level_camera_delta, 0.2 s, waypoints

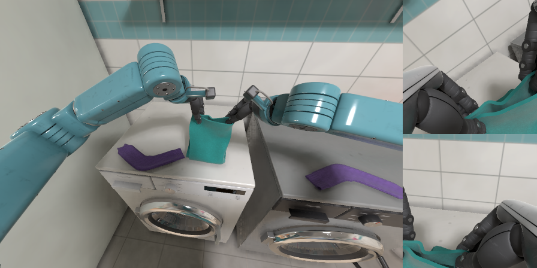R 90 238 360, -58 76 30, 32 -13 94, 0, tips 13 36 126, 21 50 126, 4 50 127. L -6 244 376, 19 98 11, -15 14 -98, 3, tips 15 -34 126, 22 -51 126, 3 -52 126. Base. Head 9 40. Camera 427, 0 65 76, 100 0 0

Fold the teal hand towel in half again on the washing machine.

R500507512497500501500t503518494i500490496m501494496 L500508512498500501497t502476492i498513494m501508496 B500500500 E500500
